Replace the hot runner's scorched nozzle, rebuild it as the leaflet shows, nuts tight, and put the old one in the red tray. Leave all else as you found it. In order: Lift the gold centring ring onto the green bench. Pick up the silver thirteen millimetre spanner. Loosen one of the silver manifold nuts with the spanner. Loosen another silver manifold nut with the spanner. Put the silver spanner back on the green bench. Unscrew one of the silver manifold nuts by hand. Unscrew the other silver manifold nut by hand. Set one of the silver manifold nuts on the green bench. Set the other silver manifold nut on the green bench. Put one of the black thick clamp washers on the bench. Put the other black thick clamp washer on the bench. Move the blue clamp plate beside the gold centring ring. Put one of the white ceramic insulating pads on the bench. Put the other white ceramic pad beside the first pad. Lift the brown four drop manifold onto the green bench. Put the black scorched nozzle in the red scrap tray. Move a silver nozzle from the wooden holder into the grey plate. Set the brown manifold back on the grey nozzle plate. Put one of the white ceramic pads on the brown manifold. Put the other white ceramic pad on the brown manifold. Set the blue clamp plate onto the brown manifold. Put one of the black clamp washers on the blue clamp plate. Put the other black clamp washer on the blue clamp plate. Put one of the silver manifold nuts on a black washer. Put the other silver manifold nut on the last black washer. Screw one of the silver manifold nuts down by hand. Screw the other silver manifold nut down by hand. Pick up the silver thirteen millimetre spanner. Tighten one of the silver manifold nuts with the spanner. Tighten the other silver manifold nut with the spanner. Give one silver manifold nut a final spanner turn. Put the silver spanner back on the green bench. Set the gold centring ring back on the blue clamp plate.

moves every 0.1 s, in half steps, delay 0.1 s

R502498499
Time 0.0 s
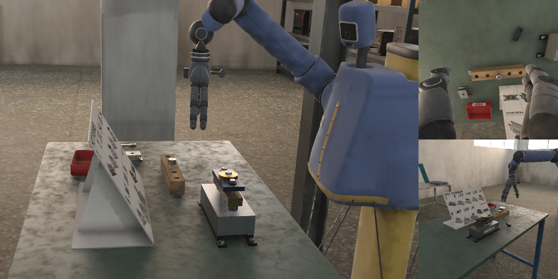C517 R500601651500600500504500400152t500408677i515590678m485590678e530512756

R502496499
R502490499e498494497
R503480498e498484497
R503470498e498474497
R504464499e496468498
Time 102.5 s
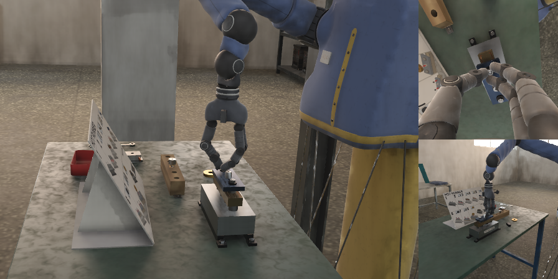C517 R519613576500600500598500481000t500489676i515512678m485506676e488478669

R506498501501396502500e523466488
R504498502501396502500
R504500502501396502500e528466484
R504500502500398500500
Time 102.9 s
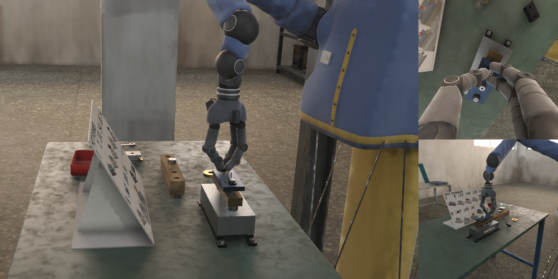C517 R520613575500600500580500561000t500489676i515512678m485506676e493471666

R502498503500396500500e531464484
R502500503501396502500
R502500503501396502500
R501500504501398502500e534466485
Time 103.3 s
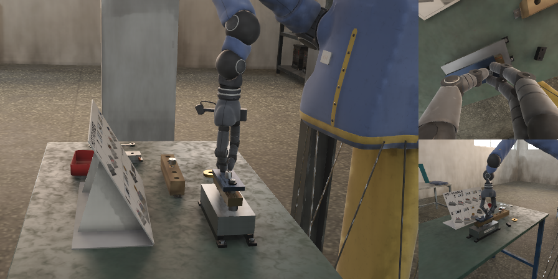C517 R520613575500600500516500599000t500489676i515512678m485505676e499463663

R501500504501398502500
R501500504501396502500
R501500504500396500500e535468483
R498500504500396500500
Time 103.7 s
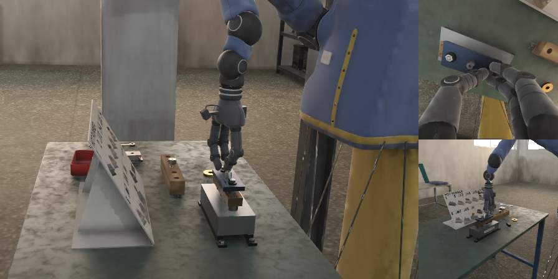C517 R521613575500600501444500583000t500489676i515512678m485505676e507455659

R498500504498398501500
R498500504498394501500m500499500e541470481
R497500502500392500500
R497500502501394502500
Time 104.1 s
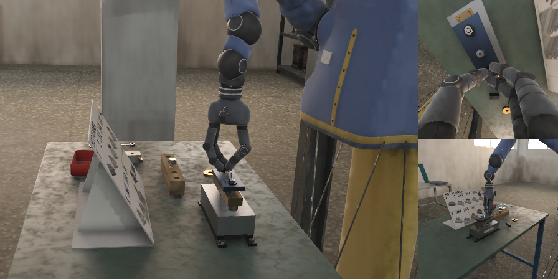C517 R521612576501600500402501521000t500489676i515511678m485505676e516448656

R498500501500406503500t500506498i500495498m500501500
R498500501498444501500t500501500i500499500m500501500e514494492
R497498500t500499500i500501500m500501500e490506503
R497498500500498500500t500498500i500503500m500503500e485510504
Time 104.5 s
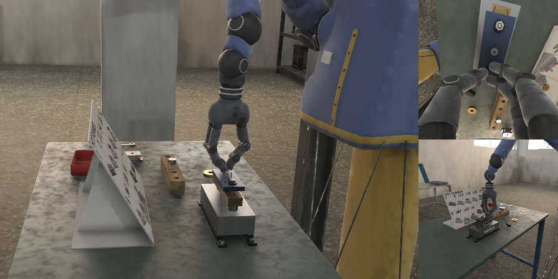C517 R521612576500600500406500467000t500488677i515511678m485505676e523443653

Rt500497499i500505500m500504500
R503500500t500496499i500506500m500507500
Rt500494500i500505500m500509502
Rm500508502
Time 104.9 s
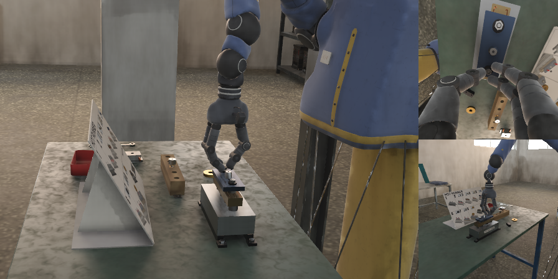C517 R520612576500600500406500467008t500483676i515516678m485510676e522444653

R503498500500514500500t500498500m500506502
R503498498500554500500
R503498498500590500500
R503498498500604500500m500501500
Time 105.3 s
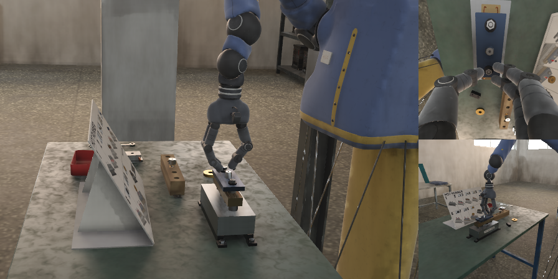C517 R521612576500600500400500492016t500480676i515519678m485517678e519445654

R500498497500604500500m500501500e458534517
R502498499500604500500
R502498499500602500500
R503498498500602500500e461538512
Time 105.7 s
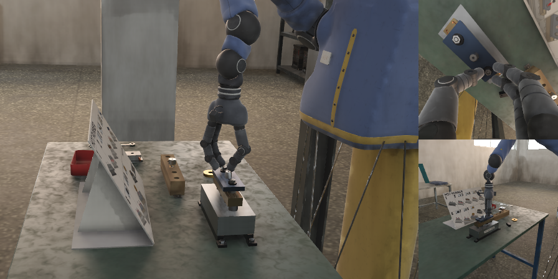C517 R520612576500600500422500563016t500480676i515519678m485518678e510452659

R500500497500602500500
R500498497501602502500
R502500499500604500500e466542511
R500498500500602500500
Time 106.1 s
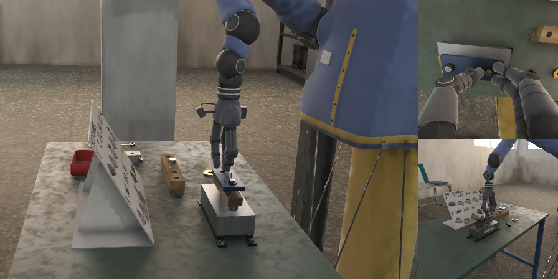C517 R520612575500600500477500597016t500480676i515519678m485518678e502460662

R500498500500604500500
R500498500500604500500e470542510
R503500500500604500500
R503500500502602499500
